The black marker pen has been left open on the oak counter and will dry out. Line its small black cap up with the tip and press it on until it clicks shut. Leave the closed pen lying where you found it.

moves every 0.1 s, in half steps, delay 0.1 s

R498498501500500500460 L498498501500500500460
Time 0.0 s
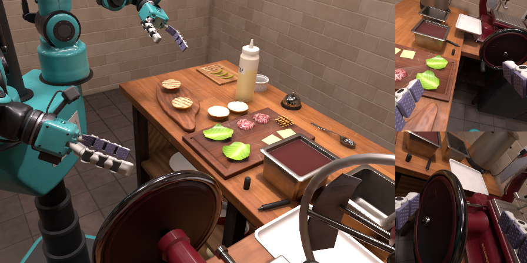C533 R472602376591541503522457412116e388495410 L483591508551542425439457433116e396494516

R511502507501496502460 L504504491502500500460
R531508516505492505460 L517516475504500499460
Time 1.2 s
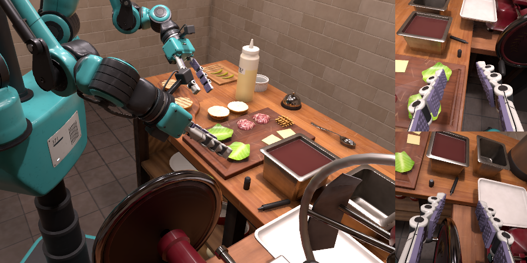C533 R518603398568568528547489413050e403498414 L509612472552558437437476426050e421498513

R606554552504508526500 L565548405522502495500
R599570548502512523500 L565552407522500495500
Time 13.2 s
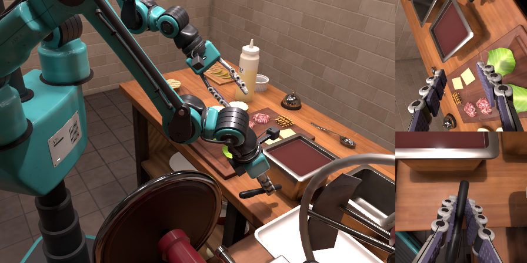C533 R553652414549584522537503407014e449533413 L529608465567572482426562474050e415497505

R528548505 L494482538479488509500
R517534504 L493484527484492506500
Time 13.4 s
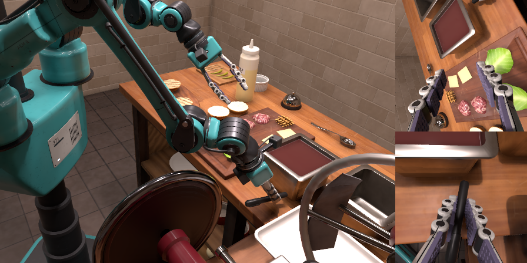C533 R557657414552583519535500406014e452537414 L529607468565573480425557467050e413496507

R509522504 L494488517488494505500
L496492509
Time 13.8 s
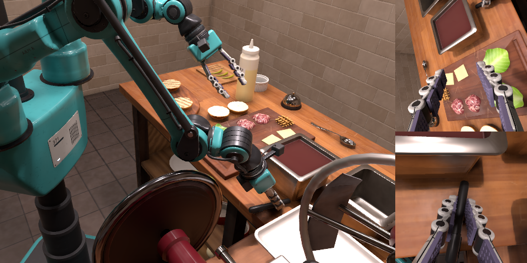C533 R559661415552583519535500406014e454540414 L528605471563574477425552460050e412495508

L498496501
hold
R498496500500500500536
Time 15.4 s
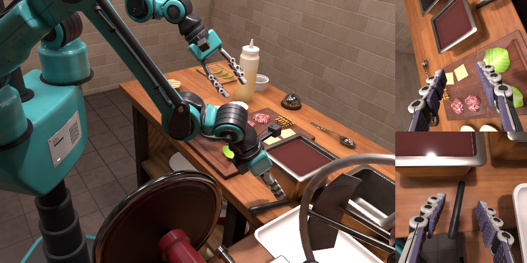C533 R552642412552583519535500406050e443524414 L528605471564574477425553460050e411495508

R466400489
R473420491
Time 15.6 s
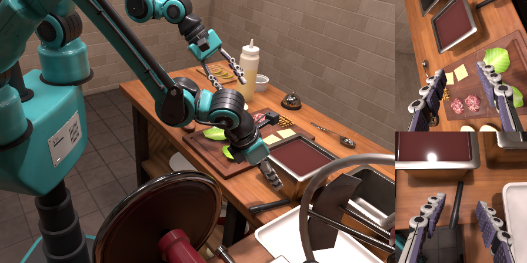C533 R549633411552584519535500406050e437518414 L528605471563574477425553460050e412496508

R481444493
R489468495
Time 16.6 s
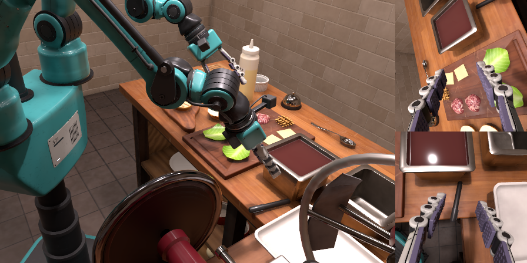C533 R547626410552583519535500406050e432514415 L528605471563574477425552460050e412496508

hold
hold
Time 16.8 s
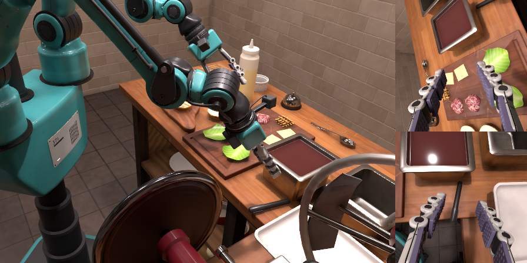C533 R547626410552583519535500406050e432514415 L528605471563574477425552460050e412496508

done
